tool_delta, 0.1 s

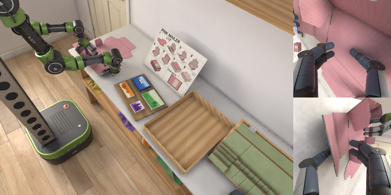R -235 1035 1034, -47 65 60, -40 -76 51, 35, tips 0 -27 145, 12 26 146, -12 25 147. L -362 1055 1180, 56 76 -34, -64 65 40, 35, tips 0 26 145, 12 -26 146, -12 -25 147. Base. Camera 1089, 3 80 60, 100 -4 0

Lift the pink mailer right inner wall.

R499541490500500500499t500501500i500500500m500500500 L502508507500500500529t500528502i500500500m500499500 B500500500
